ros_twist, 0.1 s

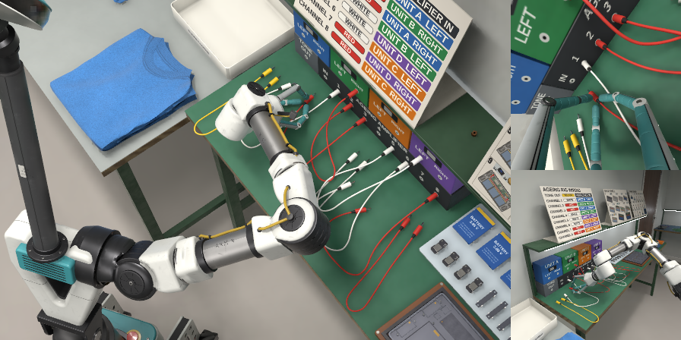R 718 -385 16, 69 -33 -65, -59 27 -76, 14, tips 0 -14 200, 11 7 199, -11 7 199. Base. Camera -341 -786 1829, 41 22 -89, 33 -94 -9

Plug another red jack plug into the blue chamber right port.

twist: {linear: {x: 0.000, y: 0.000, z: 0.000}, angular: {x: 0.00, y: 0.00, z: 0.00}}
gripper: {position: 0.015}
thumb: {thumb_x: 0.000, thumb_y: 0.000, thumb_z: 0.000}
index: {index_x: 0.000, index_y: 0.000, index_z: 0.000}
middle: {middle_x: 0.000, middle_y: 0.000, middle_z: 0.000}
cmd_vel: {linear: {x: 0.000, y: 0.000}, angular: {z: 0.00}}
